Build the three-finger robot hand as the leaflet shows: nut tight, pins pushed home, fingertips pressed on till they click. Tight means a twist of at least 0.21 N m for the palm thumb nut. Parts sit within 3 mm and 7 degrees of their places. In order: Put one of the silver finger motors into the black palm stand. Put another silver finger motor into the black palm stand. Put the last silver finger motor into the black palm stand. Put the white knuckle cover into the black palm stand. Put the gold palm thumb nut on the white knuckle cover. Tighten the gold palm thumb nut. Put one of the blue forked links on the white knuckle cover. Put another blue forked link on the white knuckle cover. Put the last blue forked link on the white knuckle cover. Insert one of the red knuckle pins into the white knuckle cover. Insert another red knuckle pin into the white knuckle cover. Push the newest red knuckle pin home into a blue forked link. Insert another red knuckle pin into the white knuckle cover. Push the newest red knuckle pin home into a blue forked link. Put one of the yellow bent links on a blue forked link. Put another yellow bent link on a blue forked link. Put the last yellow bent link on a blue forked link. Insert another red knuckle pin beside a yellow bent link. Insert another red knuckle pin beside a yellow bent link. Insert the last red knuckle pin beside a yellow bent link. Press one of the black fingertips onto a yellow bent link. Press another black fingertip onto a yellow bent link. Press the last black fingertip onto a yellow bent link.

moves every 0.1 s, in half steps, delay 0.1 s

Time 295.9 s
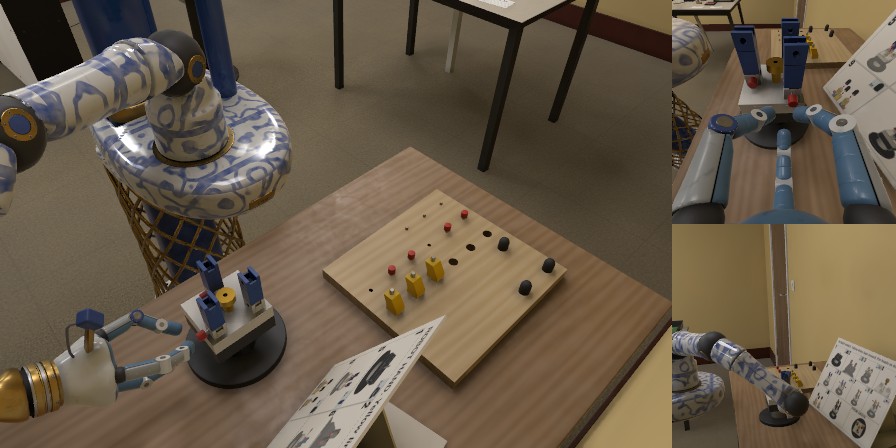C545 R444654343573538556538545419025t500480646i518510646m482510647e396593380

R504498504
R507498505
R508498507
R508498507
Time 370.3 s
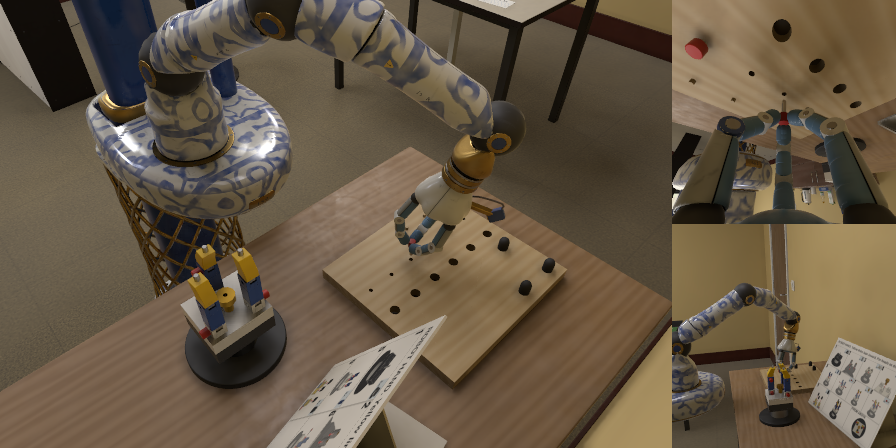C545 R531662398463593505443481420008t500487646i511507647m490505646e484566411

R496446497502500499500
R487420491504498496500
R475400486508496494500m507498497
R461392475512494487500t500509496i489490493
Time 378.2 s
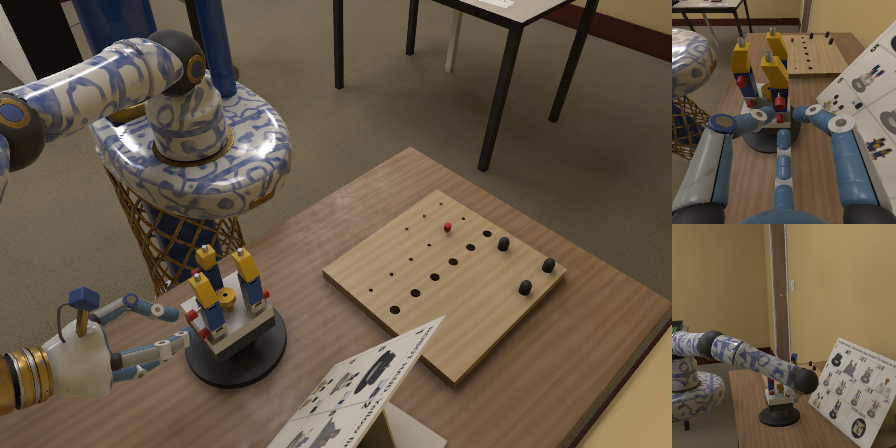C545 R448640339569542559540545420025t500480646i518510647m482510647e396593380

hold
R504500500
R504498504
R508498507
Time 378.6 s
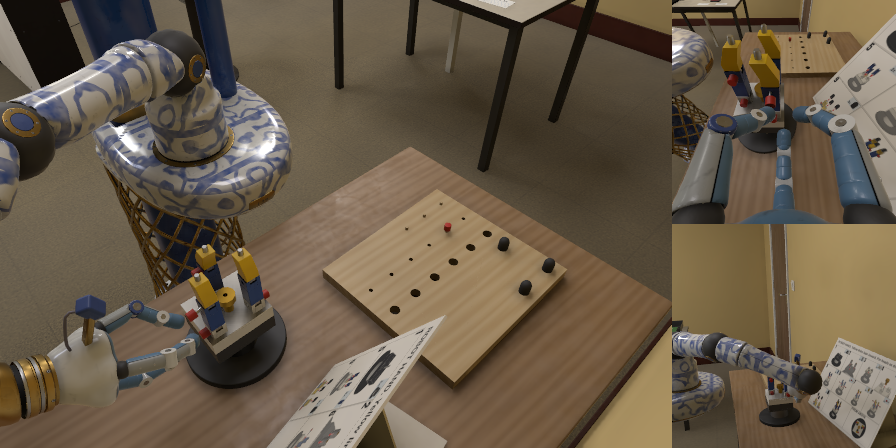C545 R449641337569542559540545420025t500480646i518510647m482510647e399595379

R508496507
R508498507
R507498505
R506498504
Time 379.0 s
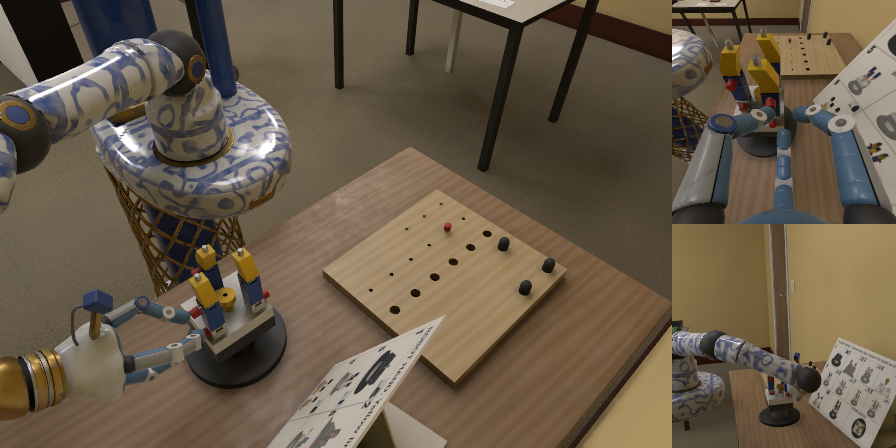C545 R451641339569542559540545420025t500480646i518510647m482510647e398593380

R504498503
hold
hold
R496498496
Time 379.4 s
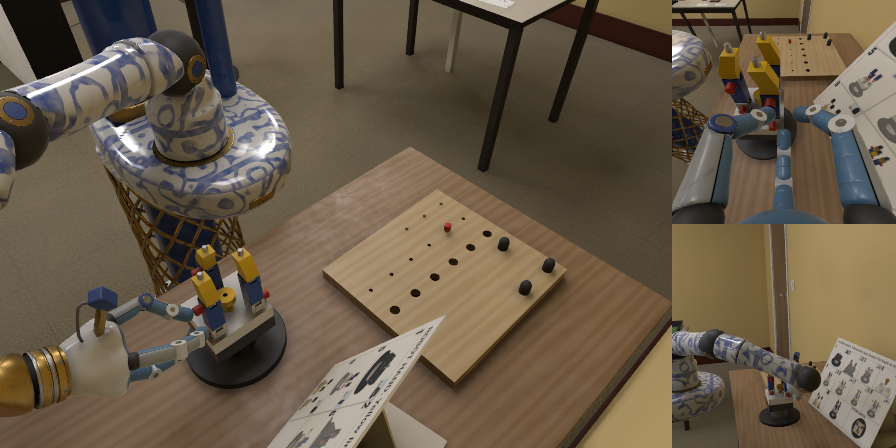C545 R452640339569542559540545420025t500480646i518510647m482510647e397592380

R489494492
R486480489
R489460492498500501500
R509432504489500505500e491446518
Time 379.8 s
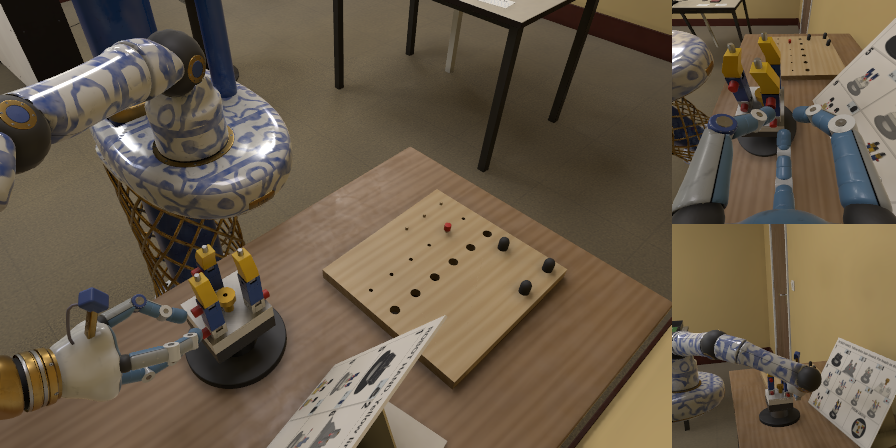C545 R450638338569542559540545420025t500480646i518510647m482510647e398593380

R529412523482500509500
R551416544475498512500
R568432556471498514500
R578448562469498518500
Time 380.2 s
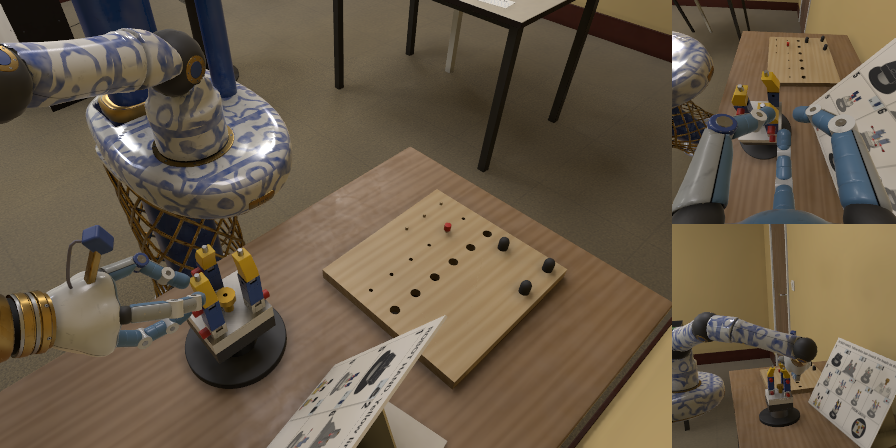C545 R456623342566553553538538415025t500480646i518510647m482510647e396575387

R582458566467496519500
R586468569467494519500e536406572
R586476569467494519500
R586484569469496518500
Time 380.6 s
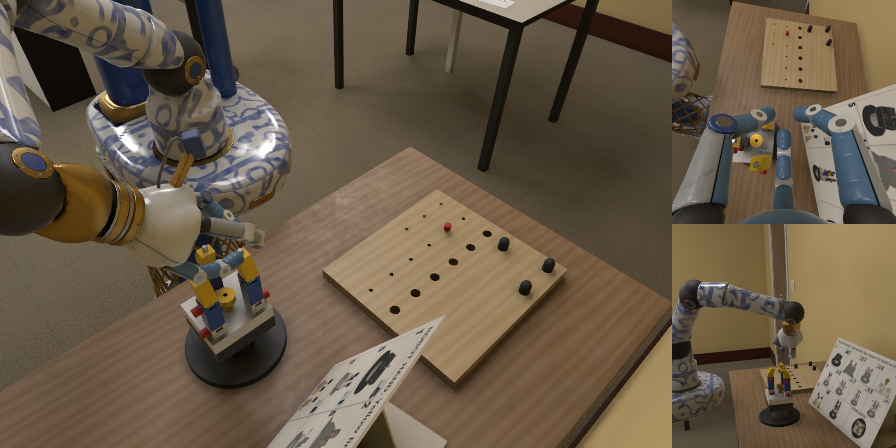C545 R473614356556573540537522409025t500480646i518510647m482510647e402551402

R587490571470494520500
R588496570470494521500
R588498570470494521500
R586504569470492521500
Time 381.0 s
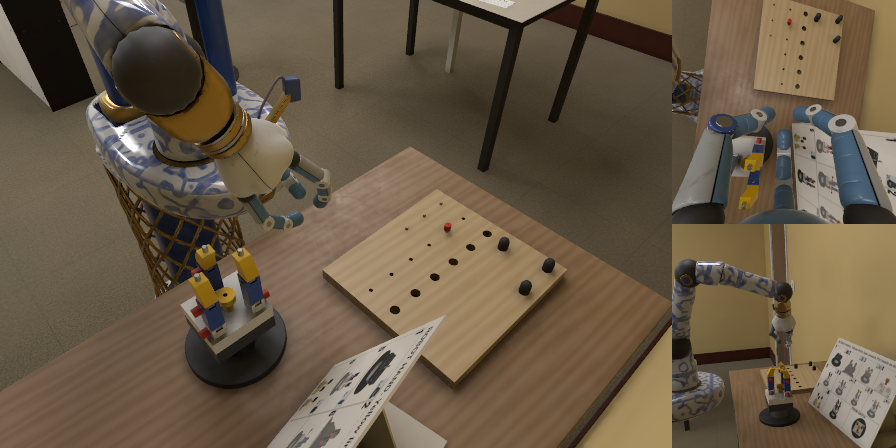C545 R491612370542587523538506408025t500480646i518510647m482510647e415536417

R585508567470492521500e561476546
R587514566472492521500e559488529
R588520568473492522500e561496514
R588524568473492522500e567506500
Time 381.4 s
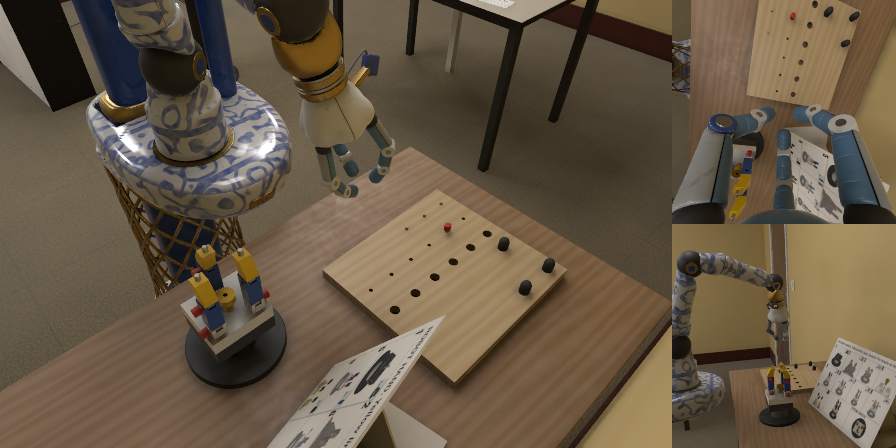C545 R509615385526596506544493410025t500480646i518510647m482510647e429531427

R587530566473492522500e576514487
R583538564476492523500
R583548564476492523500
R580558563478494522500
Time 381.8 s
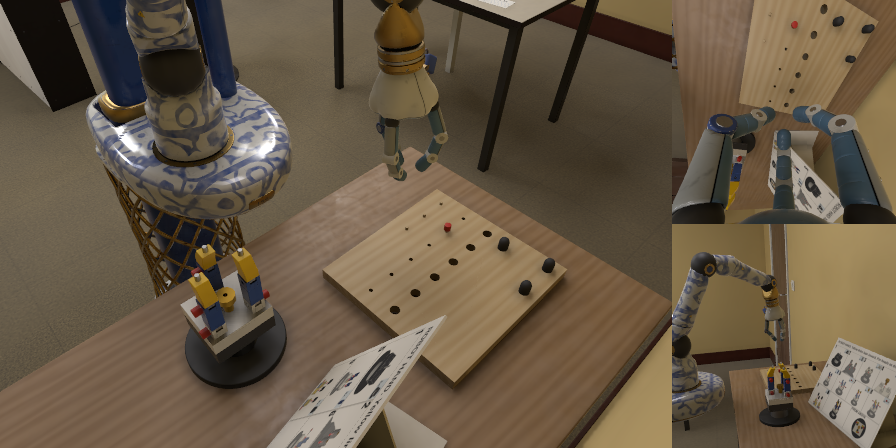C545 R527622399509599488551485416025t500480646i518510647m482510647e446534424

R577568560478494522500
R571584554479494521500
R563598547483494520500
R548608534487496515500e597580505
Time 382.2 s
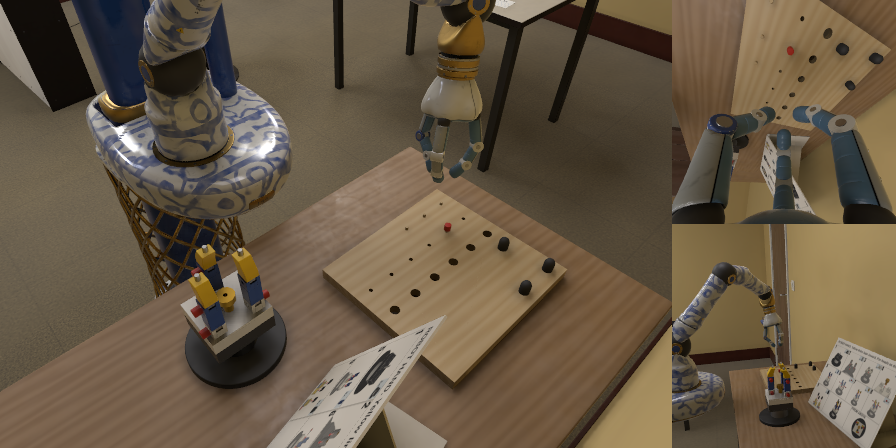C545 R543636412493596473558482421025t500480646i518510647m482510647e472546423

R530608521492496511500e574574501
R513592507496498504500e548556498
R504570498498498501500
R497544495
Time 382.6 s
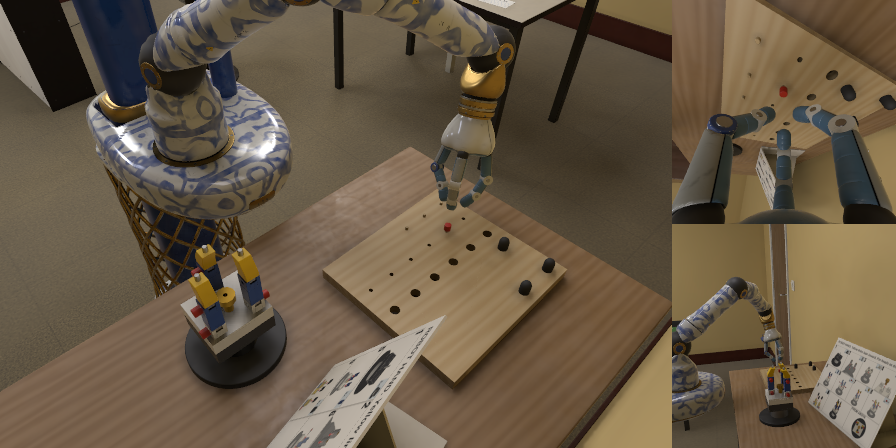C545 R551658417485593466562481424025t500480646i518510647m482510647e489562425

R496522493
R496508496
hold
hold
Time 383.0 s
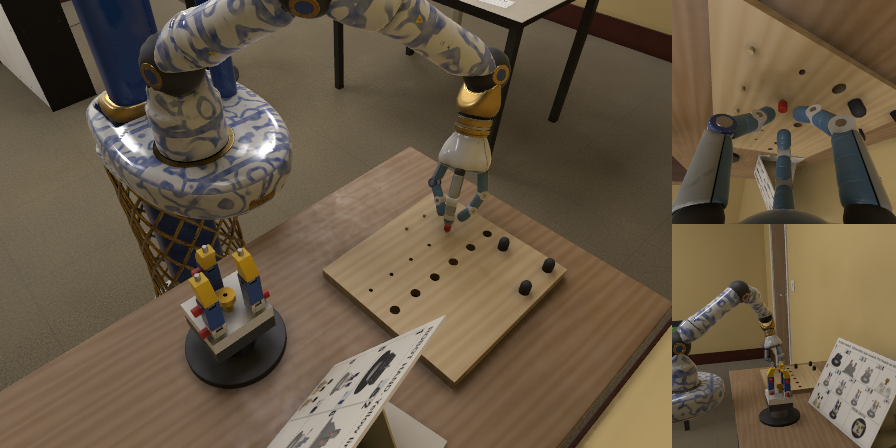C545 R550664416486593465562481424025t500480646i518510647m482510647e490564424

hold
R500500500
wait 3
R499504498
R499510498
R498518496
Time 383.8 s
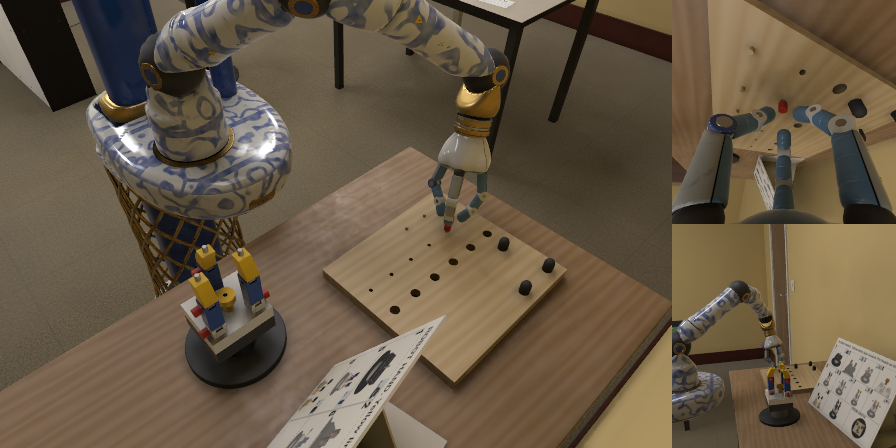C545 R550665416486593466562481424025t500480646i518510647m482510647e490565424

R496524496
R495522494
R497514495
R499506498
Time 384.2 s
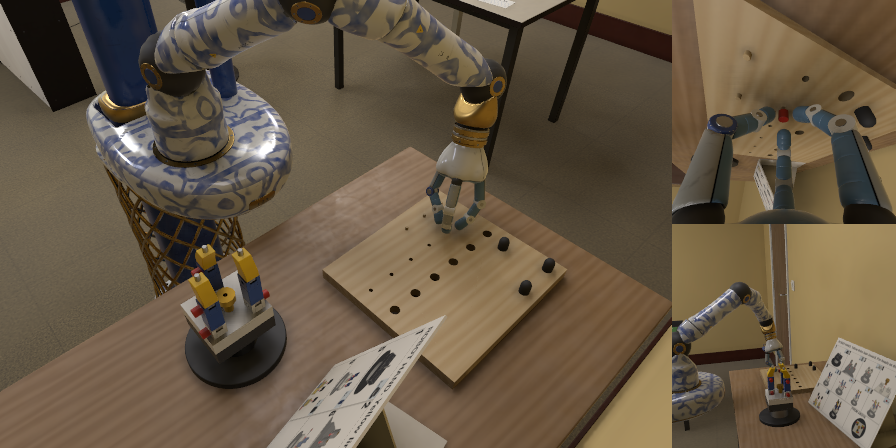C545 R550669415486593466562481424025t500480646i518510647m482510647e491566423

hold
Rt500502500i498499500m503499500
Rt500504500i496498500m505497500
hold
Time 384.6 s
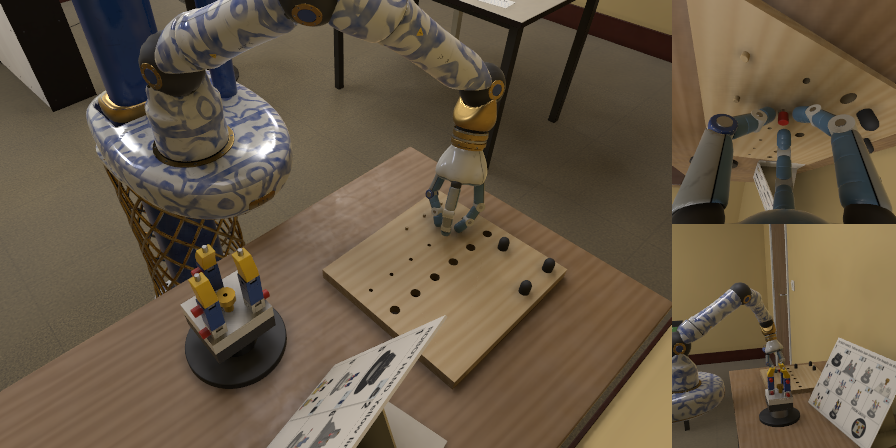C545 R550670415486593466562481424023t500481646i517510647m483510647e492567423

Rt500504500i496498500m505497500
Rt500504500i496497500m505497500
Rt500504500i496497500m505497500
Rt500504501i495497500
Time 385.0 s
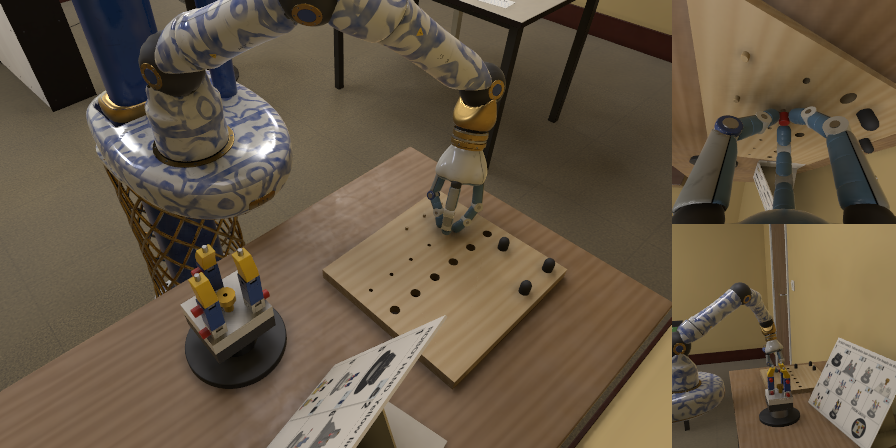C545 R550670415486593466562481424012t500486646i513507647m489506647e492567423

Rt500502499i496498498m504498498
Rt500506496i491495494m509495494
Rt500510493i486492490m515492490
Rt500511494i486492491m514492491
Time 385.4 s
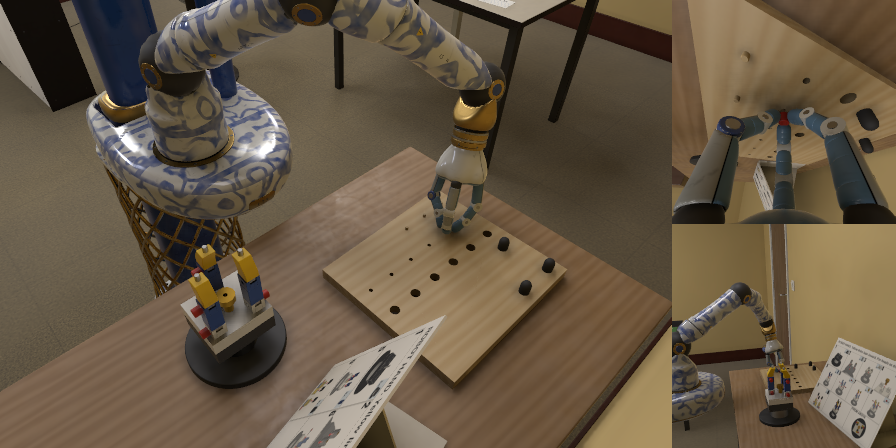C545 R550670415486593466562481424009t500487646i511507646m491505646e492567423

R499494498m513493492
R499486498i487492492
R500478500
R500472500i487491492
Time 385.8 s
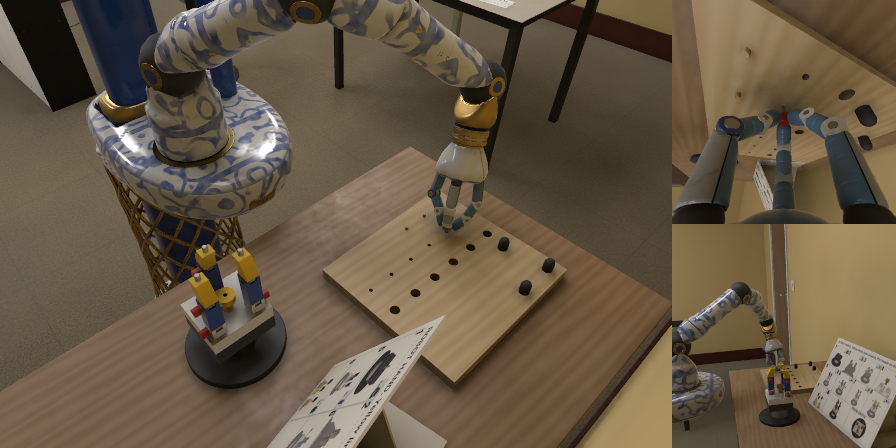C545 R550668415486593466562481424008t500487646i511506646m491505646e491566423

R499476498
R499482498
hold
R499496503
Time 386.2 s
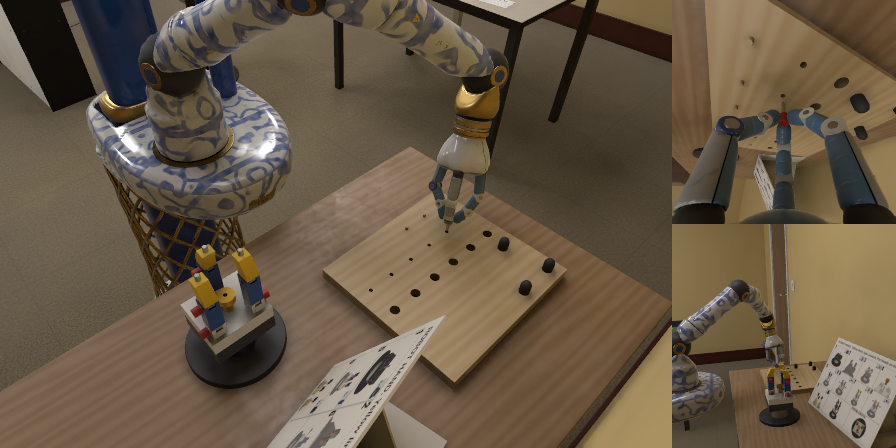C545 R550663414486593466562481424008t500487646i511506646m491505646e489563423

hold
R500500500
hold
R500500500
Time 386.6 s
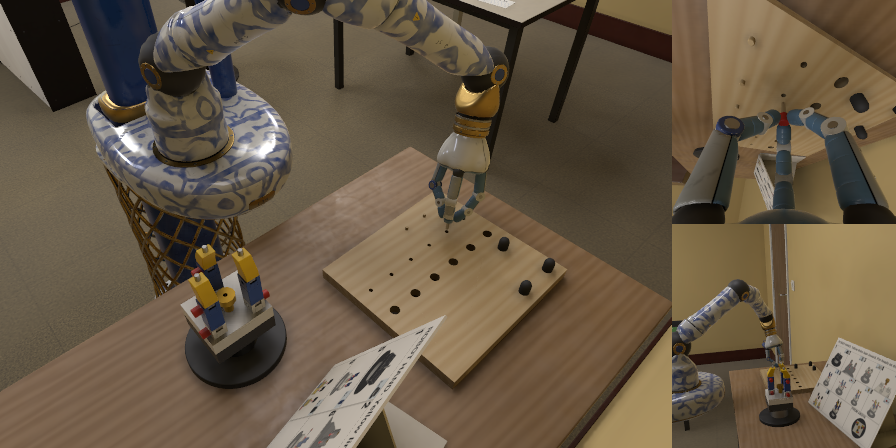C545 R550663415486593466562481424008t500487646i511506646m491505646e489563424

R500496500
R500490500
R497476499499498503500
R491460496499492507500e487484497
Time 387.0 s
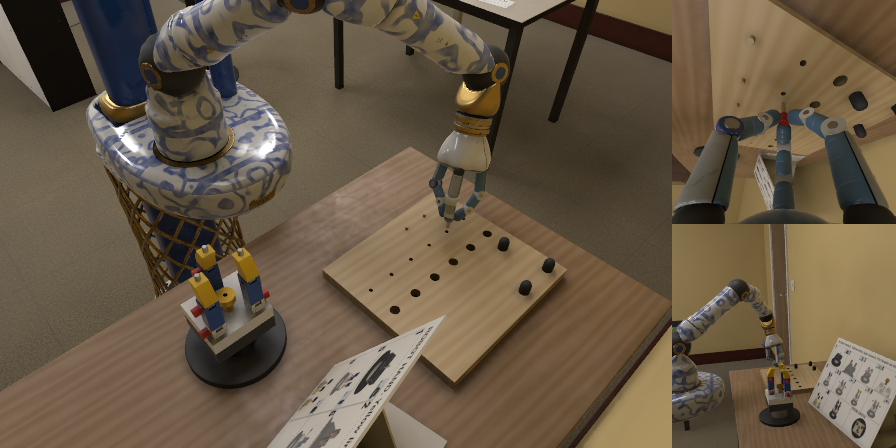C545 R549662415486593466563482424008t500487646i511506646m491505646e489563424

R480446487499478516500e481480494
R464442478500460531500
R454446471501448542500
R448458468504444547500
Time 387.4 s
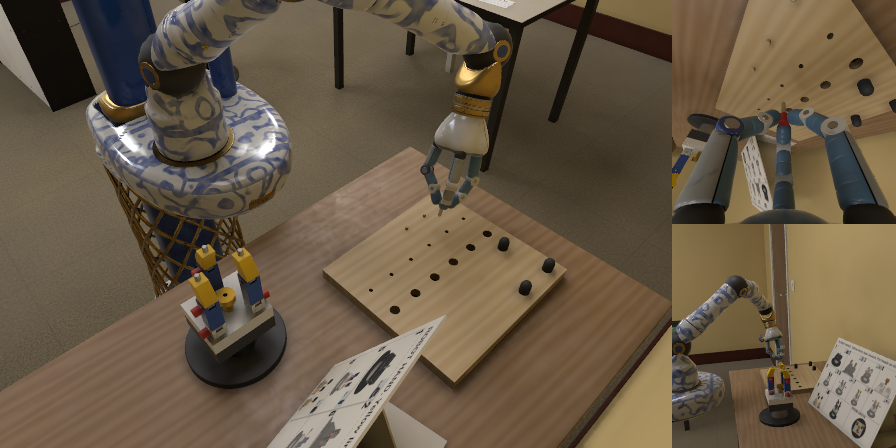C545 R544651411479590461580493440008t500487646i511506646m491505646e485559423

R447468466505444551500
R447474466507446555500
R447478466510448555500i487490491m511493493
R445482467514450555500e491504482
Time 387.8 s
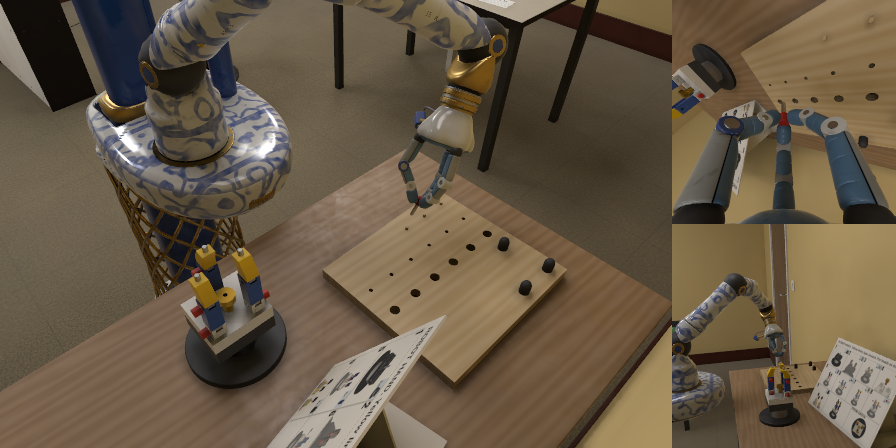C545 R532644404465581453594528478008t500487646i511506646m491505646e482556422

R445484465515450557500e490506480
R445488465517454556500e493506481
R445490467520456557500
R445490467522458558500
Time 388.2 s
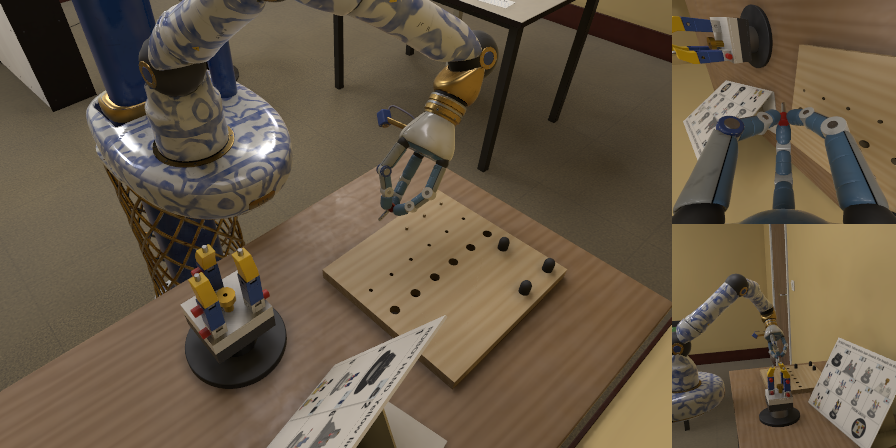C545 R520640396452570447576563516008t500487646i511506646m491504646e480556418

R445492465523460560500
R445492462525462559500e496500496
R444494463528466560500e496498497
R442494464529468562500e500496504
